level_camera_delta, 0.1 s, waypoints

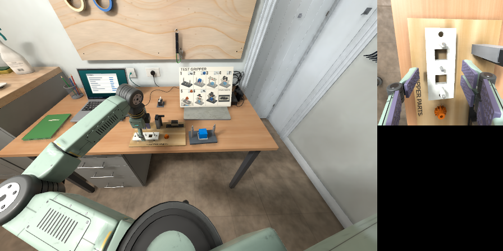R -229 489 437, -7 99 15, -2 -15 99, 67. Base. Camera 553, 0 71 71, 100 0 0

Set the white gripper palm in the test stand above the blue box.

R495520510485500493500 B500500500
